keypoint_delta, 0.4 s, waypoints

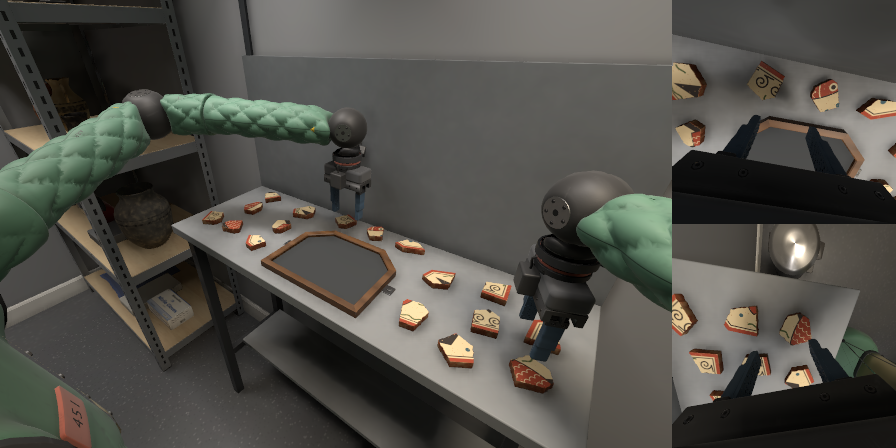R 289 389 330, 0 100 0, -28 0 -96, 67. L 20 389 722, -1 100 0, 77 0 -64, 64. Base. Camera 1286, -1 51 86, 100 2 0

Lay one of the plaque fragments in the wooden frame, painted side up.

R508535476510502495492500501 L567535484502500501503500502 B500500500
